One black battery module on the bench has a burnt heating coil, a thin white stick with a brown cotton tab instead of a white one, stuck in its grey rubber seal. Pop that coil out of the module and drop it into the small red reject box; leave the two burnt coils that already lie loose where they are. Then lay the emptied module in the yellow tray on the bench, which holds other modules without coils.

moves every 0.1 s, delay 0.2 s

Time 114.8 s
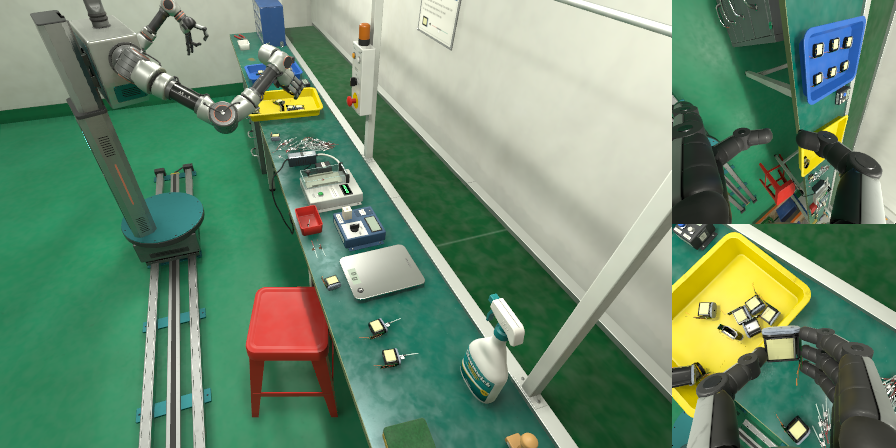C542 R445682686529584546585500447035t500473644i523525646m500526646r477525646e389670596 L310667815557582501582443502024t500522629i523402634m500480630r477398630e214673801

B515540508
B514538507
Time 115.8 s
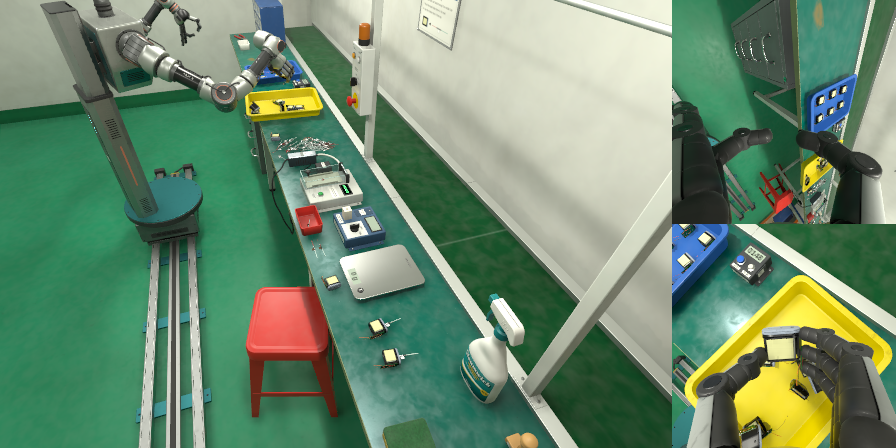C542 R431681732527584547587500451035t500473644i523525646m500526646r477525646e380670639 L290667854557582504582443506024t500522629i523402634m500480630r477398630e196673835

B505510502
B503507501
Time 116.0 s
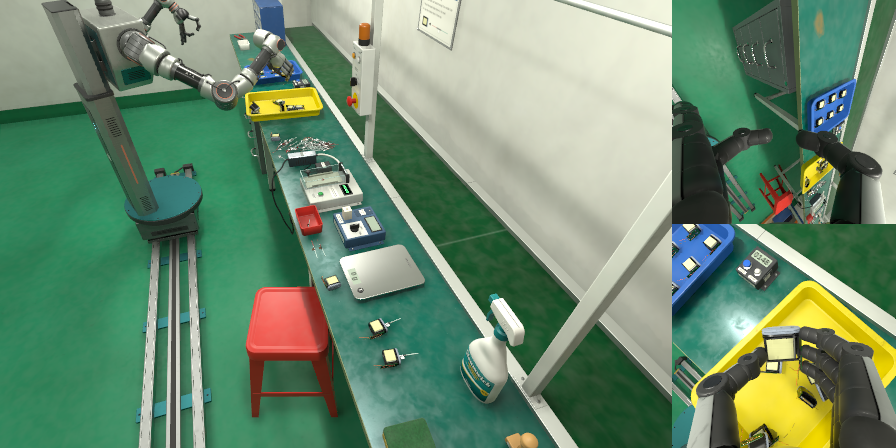C542 R430682736527584547587500451035t500473644i523525646m500526646r477525646e379670643 L288667858557582504582443506024t500522629i523402634m500480630r477398630e194673838

B502505501
hold
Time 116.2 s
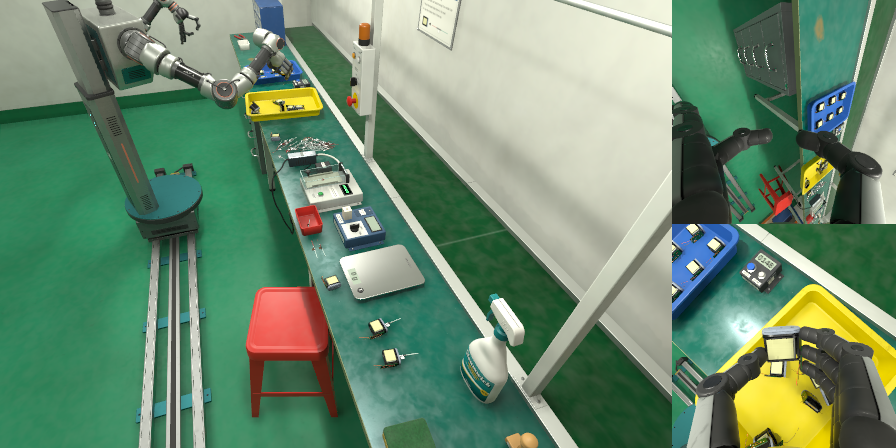C542 R430682738527584548587500451035t500473644i523525646m500526646r477525646e379670645 L288667860557582504582443507024t500522629i523402634m500480630r477398630e193673840

hold
hold
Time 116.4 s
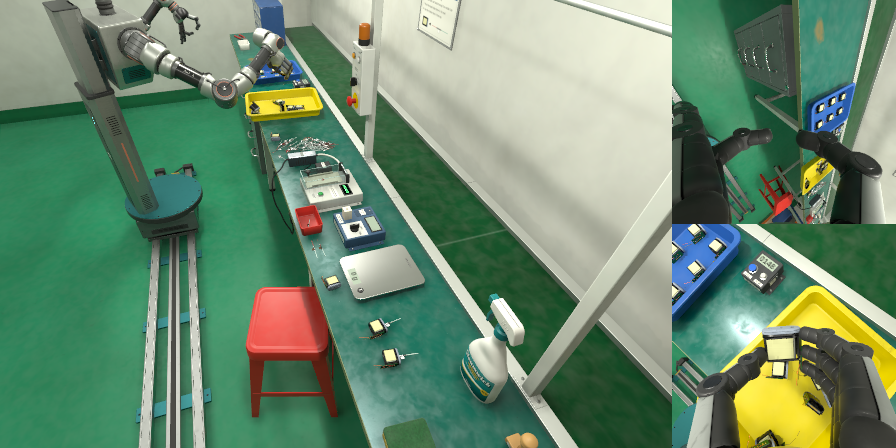C542 R429682739526584548588500452035t500473644i523525646m500526646r477525646e378670646 L287667861557582504582443507024t500522629i523402634m500480630r477398630e193673841

hold
hold
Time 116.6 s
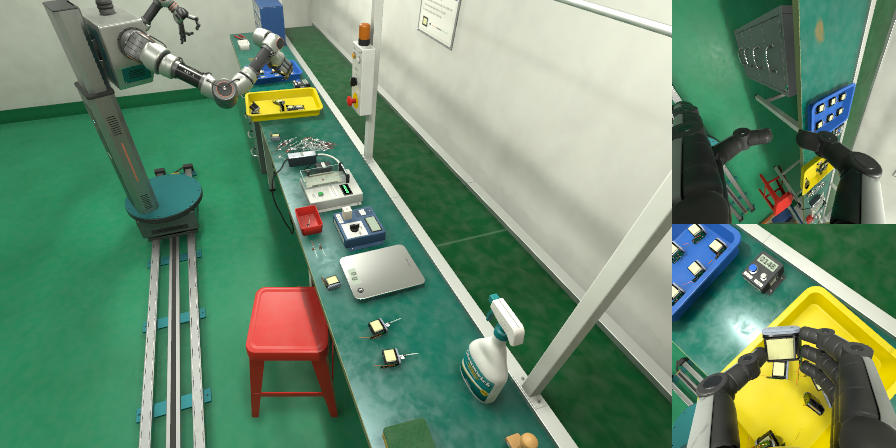C542 R430682739526584548588500452035t500473644i523525646m500526646r477525646e378670645 L287667860557582504582443507024t500522629i523402634m500480630r477398630e193673841

hold
R506505501498500501500
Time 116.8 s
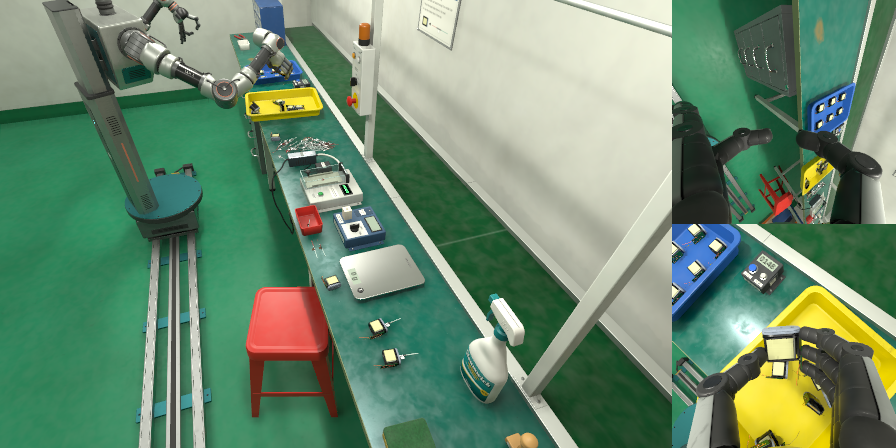C542 R430682739526584548588500452035t500473644i523525646m500526646r477525646e378670645 L287667860557582504582443507024t500522629i523402634m500480630r477398630e193673841

R513511502495500503500
R522518505491501504500
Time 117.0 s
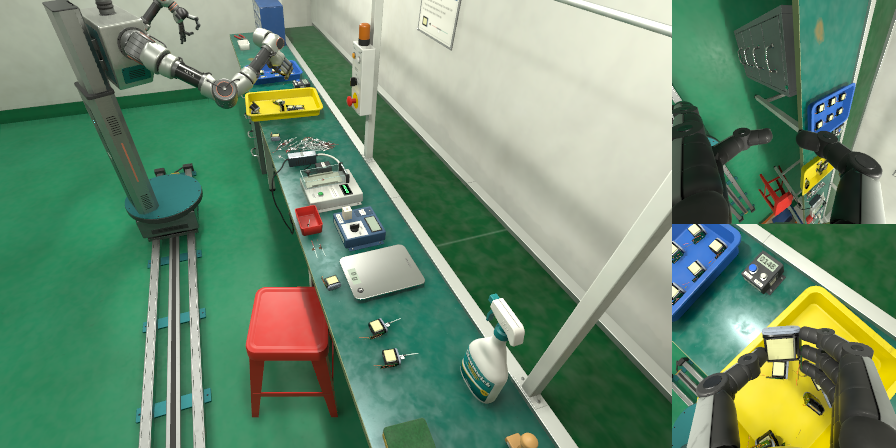C542 R430683739526585547588500452035t500473644i523525646m500526646r477525646e379670646 L287667860557582504582443507024t500522629i523402634m500480630r477398630e193673841

R529525506488501505500
R527533506486501507500
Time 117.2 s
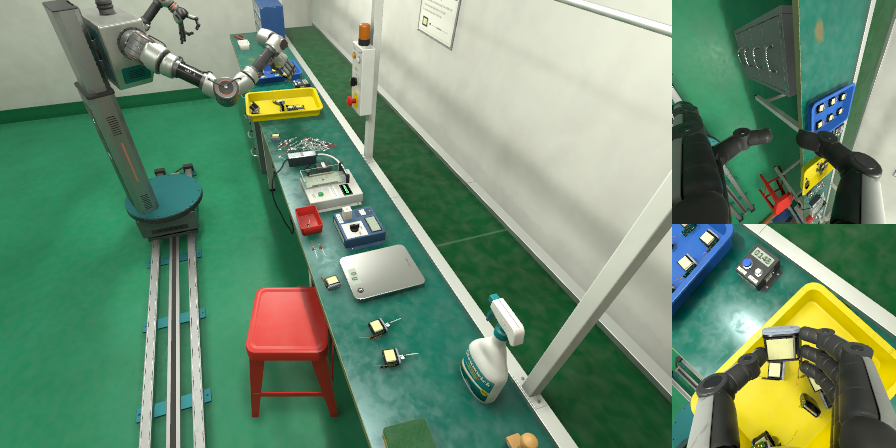C542 R435687740523588541587500451035t500473645i523525646m500526646r477525646e380668651 L287667860557582505582443507024t500522629i523402634m500480630r477398630e193673841

R521539505485501507500
R512542503486501506500
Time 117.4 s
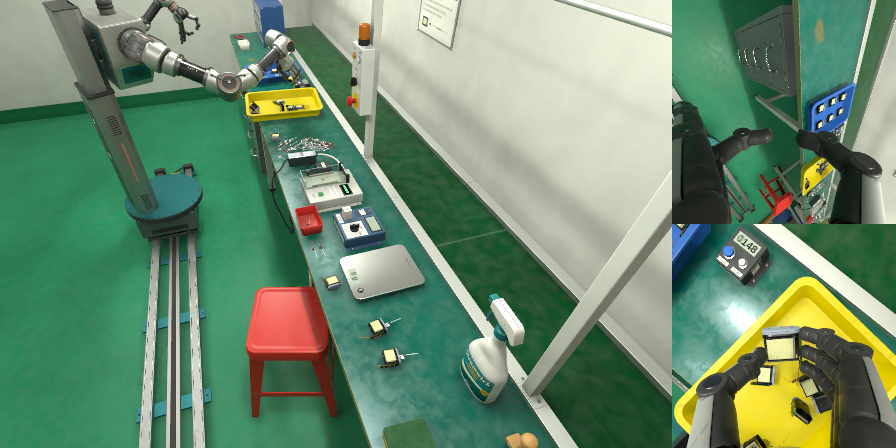C542 R441694741518593531587500451035t500473645i523525646m500526646r477525646e382665660 L287667860557582505582443507024t500522629i523402634m500480630r477398630e193673841

R505541502488501506500
R501533501491501504500
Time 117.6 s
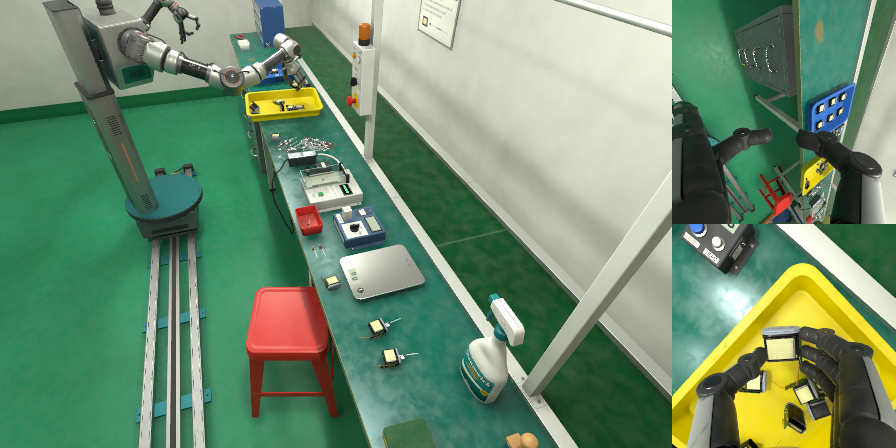C542 R444701741514596523587499451035t500473645i523525646m500526646r477525646e383664664 L287667860557582505582443507024t500522629i523402634m500480630r477398630e193673841

R500523500493500503500
R500516500495500502500
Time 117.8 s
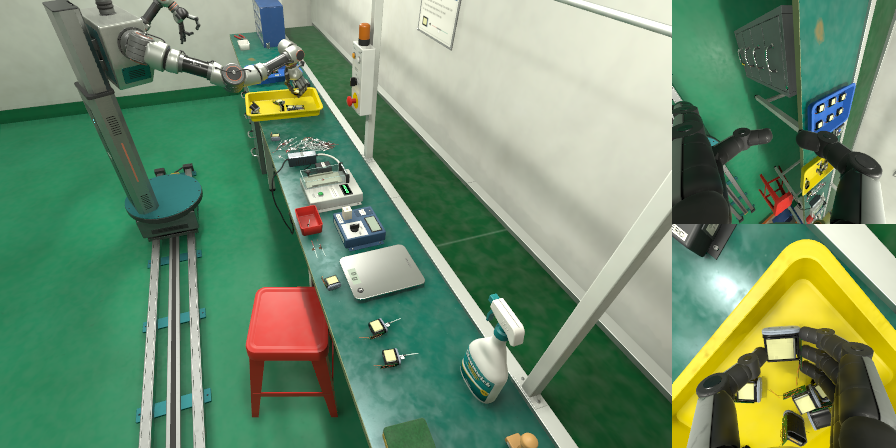C542 R444711741509599514587499450035t500473645i523525646m500526646r477525646e383663673 L287667860557582505582443507024t500522629i523402634m500480630r477398630e193673841

R500511501497500501500
R500506500
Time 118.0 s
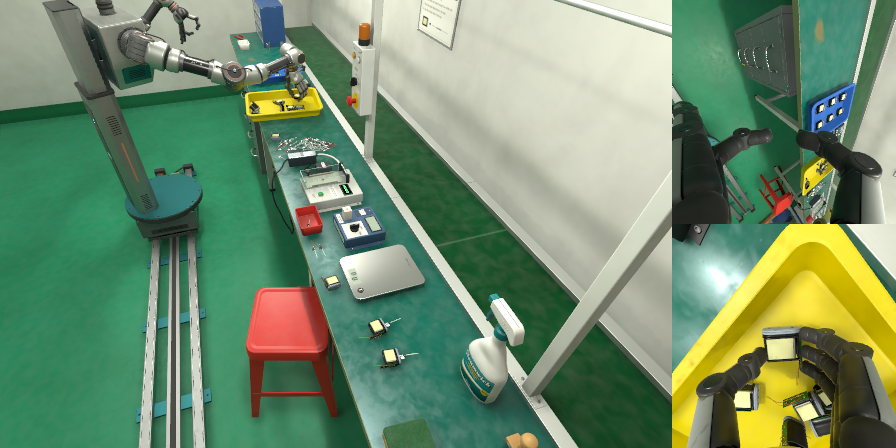C542 R444715741507599510587499450035t500473645i523525646m500526646r477525646e382662676 L287667860557582504582443507024t500522629i523402634m500480630r477398630e193673841

R500502500499500500500
hold
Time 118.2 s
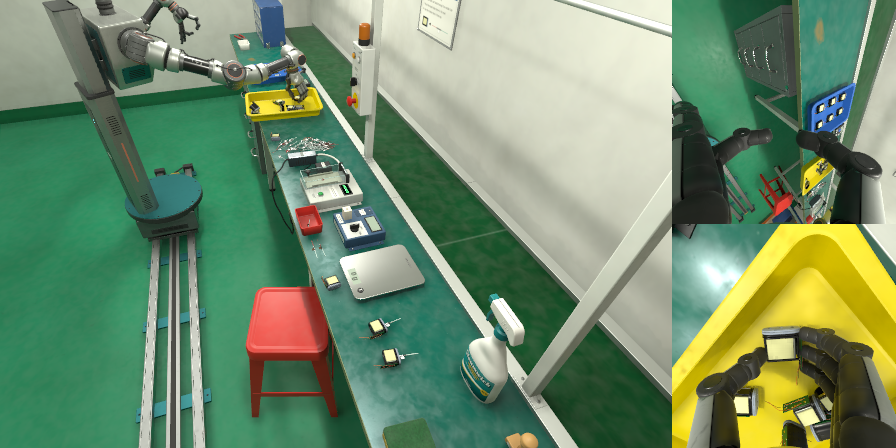C542 R444716741507599509587498451035t500473645i523525646m500526646r477525646e382662677 L287667860557582504582443507024t500522629i523402634m500480630r477398630e193673841

hold
Rt500523492i500486496m500485495r500487496
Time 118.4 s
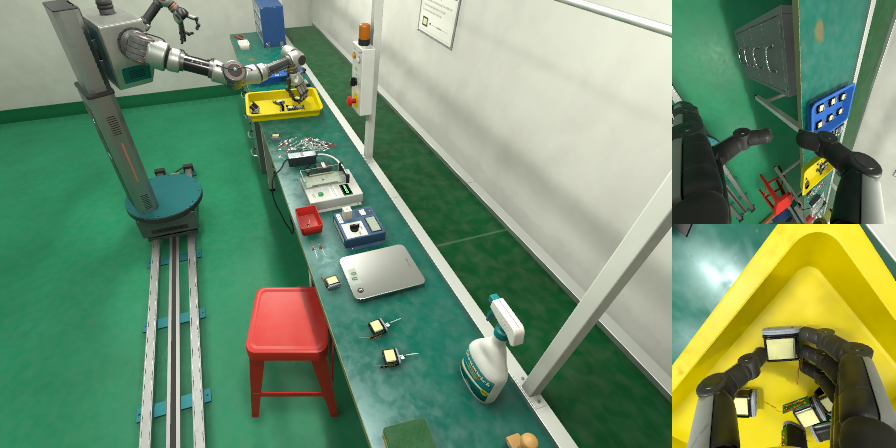C542 R444717741507599508587498451035t500473645i523525646m500526646r477525646e382662677 L287667860557582504582443507024t500522629i523402634m500480630r477398630e193673841

Rt500508498i500495499m500495499r500496499
Rt500499500i500501500m500501500r500501500
Rt500499500
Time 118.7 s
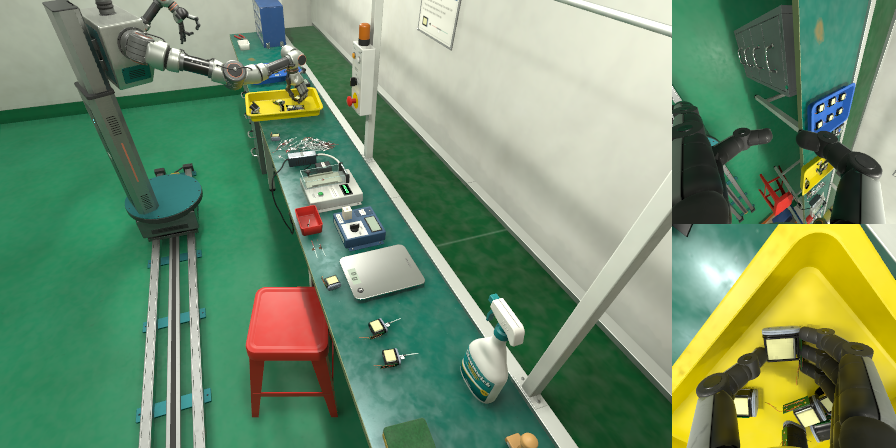C542 R444717741507599508587498451036t500472645i523525646m500526646r477525646e382662677 L287667860557582504582443507024t500522629i523402634m500480630r477398630e193673841

Rt500499500i500502500m500502500r500502500
Rt500499500i500502500m500502500r500502500
Rt500495500i500506500m500506500r500506500
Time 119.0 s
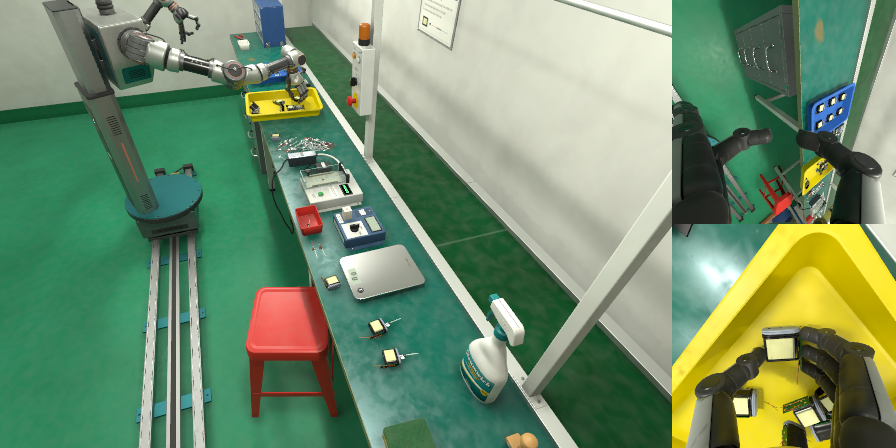C542 R444716741507599508587498451039t500470645i523527646m500527646r477527646e382662677 L287667860557582504582443507024t500522629i523402634m500480630r477398630e193673841

Rt500491500i500508500m500507500r500508500
Rt500493500
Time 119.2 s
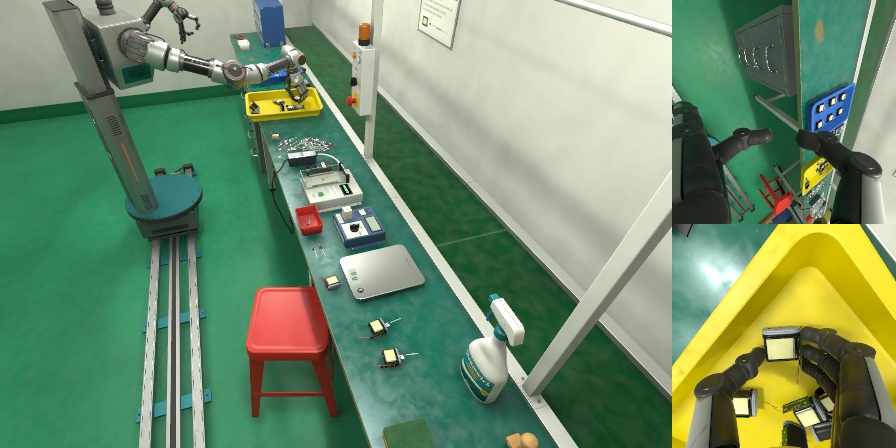C542 R444717741507599508587498451041t500470645i523528646m500529646r477528646e382662677 L287667860557582504582443507024t500522629i523402634m500480630r477398630e193673841

Rt500496500
hold
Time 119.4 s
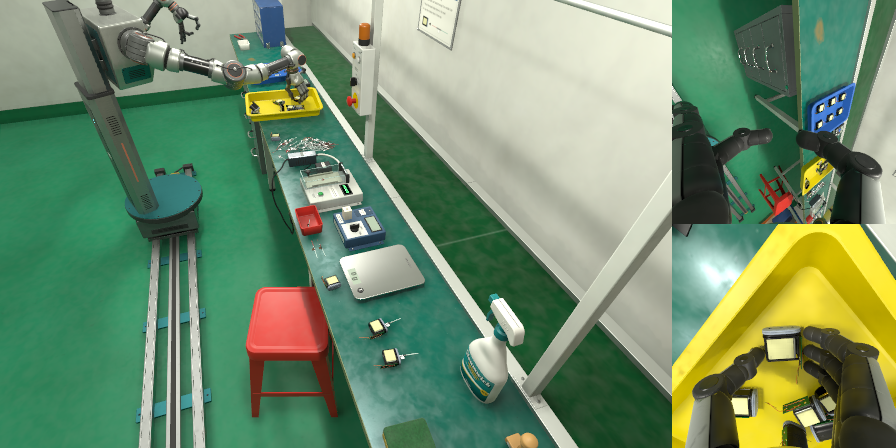C542 R444717741507599508587498451050t500465645i523533646m500533646r477533646e382662677 L287667860557582504582443507024t500522629i523402634m500480630r477398630e193673841

hold
hold
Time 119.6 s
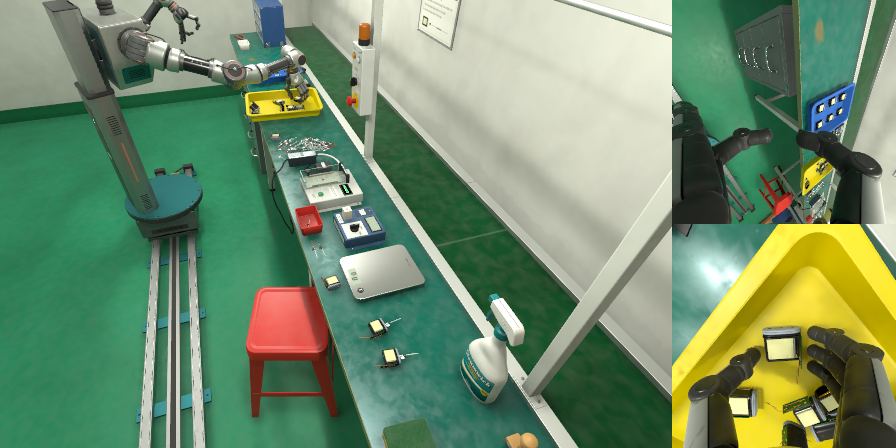C542 R444717741507599508587498451054t500463645i523535646m500535646r477535646e382662677 L287667860557582504582443507024t500522629i523402634m500480630r477398630e193673841

hold
R500498500
R500493500
R500485500e501498500
R499474500
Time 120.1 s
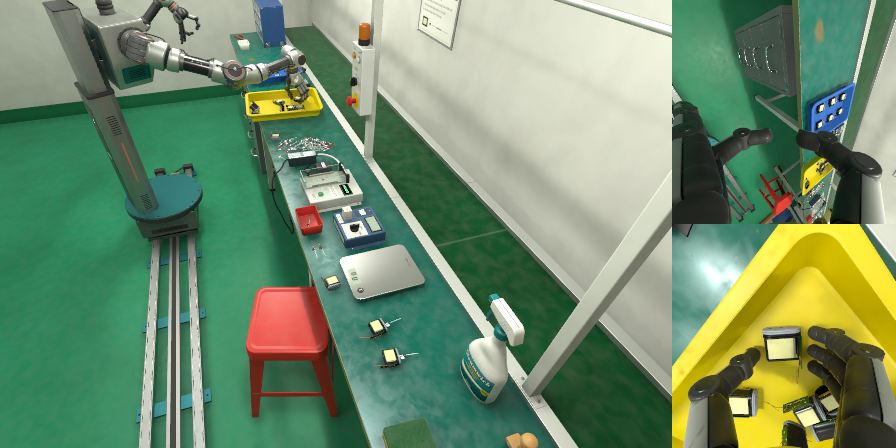C542 R444716741507599508587498451054t500463645i523535646m500535646r477535646e382661677 L287667860557582504582443507024t500522629i523402634m500480630r477398630e193673841

R498465499501501499500
R494460496505503497500
